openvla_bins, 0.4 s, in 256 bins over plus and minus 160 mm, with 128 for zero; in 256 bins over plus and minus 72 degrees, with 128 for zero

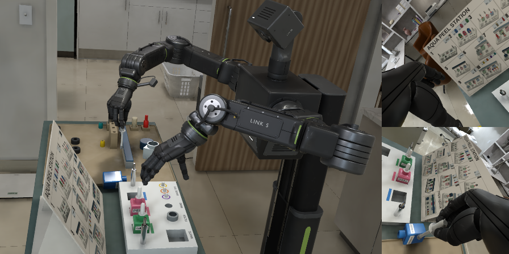R -224 -10 1531, -8 92 38, -36 33 -87, 4, tips 13 29 105, 20 48 106, 5 44 105, -9 36 49, -18 34 44. L -60 117 1107, -11 91 39, 97 0 25, 81, tips 13 10 103, 18 -89 104, 3 -90 105, -11 -90 102, -24 -88 86. Base. Camera 836, 11 -91 -39

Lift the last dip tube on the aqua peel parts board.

157 159 68 128 126 126 0 128 130 127 128 127 127 128 127 128 128 128 127 128 129 127 128 128 128 128 128 128 255 128 128 128 128 128 128 128 128 128 128 128 128 128 128 128 128 128 128
